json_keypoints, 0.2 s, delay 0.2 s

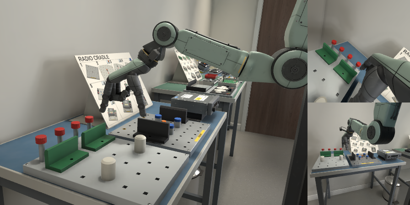R 489 -324 942, 3 4 -100, 77 -64 0, 80, tips 19 -13 147, 20 120 150, 8 53 90, -13 48 79. Base. Camera 737 384 1157, -44 -87 -24, -90 44 5
{"arm": {"points": [485.3, -329.2, 1061.9, 450.9, -292.4, 942.2, 527.8, -355.8, 942.0], "thumb": [19.4, -12.7, 147.3], "index": [19.8, 119.5, 150.1], "middle": [7.6, 52.7, 89.9], "ring": [-13.4, 48.4, 79.5]}, "base": [0.0, 0.0, 0.000]}

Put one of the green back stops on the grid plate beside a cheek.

{"arm": {"points": [523.0, -331.6, 1061.1, 474.3, -320.1, 941.2, 573.1, -333.0, 941.3], "thumb": [19.2, -12.7, 147.3], "index": [20.2, 125.1, 148.1], "middle": [7.4, 52.8, 90.0], "ring": [-13.4, 48.4, 79.4]}}
